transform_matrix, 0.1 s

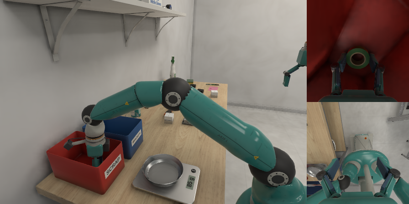R 364 72 303, 0 0 -100, 0 -100 0, 96. L -20 756 29, -4 7 -100, 87 50 0, 59. Camera -405 353 522, 85 36 -39, 37 -93 -3
right matrix: 1.000 -0.001 -0.001 0.364 -0.001 -1.000 0.000 0.072 -0.001 0.000 -1.000 0.303; gripper: 0.096
left matrix: -0.495 0.868 -0.041 -0.020 0.865 0.496 0.074 0.756 0.084 0.001 -0.996 0.029; gripper: 0.059

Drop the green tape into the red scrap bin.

right matrix: 1.000 -0.001 -0.001 0.364 -0.001 -1.000 0.000 0.072 -0.001 0.000 -1.000 0.302
left matrix: -0.495 0.868 -0.041 -0.020 0.865 0.497 0.075 0.757 0.086 0.001 -0.996 0.024; gripper: 0.046
